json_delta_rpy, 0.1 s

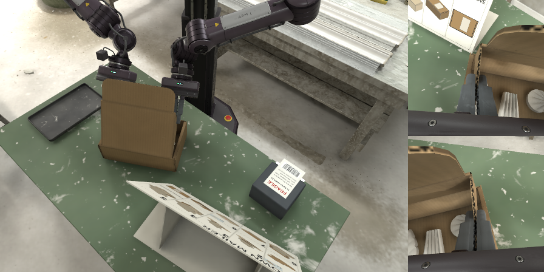R 561 -145 971, 76 -5 -65, -12 -99 -7, 2. L 564 67 972, 76 4 -65, 11 -99 6, 2. Base. Camera 1128 254 1690, -59 -10 -80, -21 98 3

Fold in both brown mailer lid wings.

{"right": {"position": {"x": -2.9, "y": -0.4, "z": -3.4}, "rotation": {"roll": -0.2, "pitch": -1.7, "yaw": -0.2}, "grip": 0.00}, "left": {"position": {"x": -3.2, "y": 1.3, "z": -3.5}, "rotation": {"roll": -0.1, "pitch": -2.1, "yaw": -0.2}, "grip": 0.00}}
